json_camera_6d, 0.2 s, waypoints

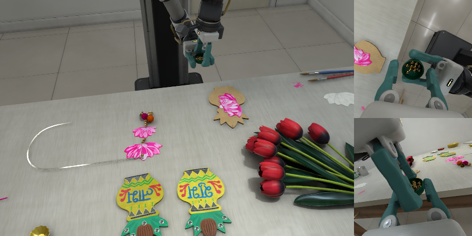R 76 -172 871, 23 70 -68, -97 19 -13, 41. L 75 -187 859, -10 72 69, -27 -68 68, 57. Camera 1311, -3 -69 -72
{"right": {"position": [0.076, -0.172, 0.871], "rotation": [-0.036, -0.693, -0.720, -0.973, 0.188, -0.132], "gripper": 0.041}, "left": {"position": [0.075, -0.187, 0.859], "rotation": [-0.958, 0.113, -0.262, -0.266, -0.684, 0.679], "gripper": 0.057}}

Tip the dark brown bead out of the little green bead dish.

{"right": {"position": [0.076, -0.172, 0.871], "rotation": [-0.045, -0.683, -0.729, -0.974, 0.193, -0.121], "gripper": 0.039}, "left": {"position": [0.078, -0.209, 0.839], "rotation": [-0.958, 0.114, -0.262, -0.266, -0.687, 0.677], "gripper": 0.057}}
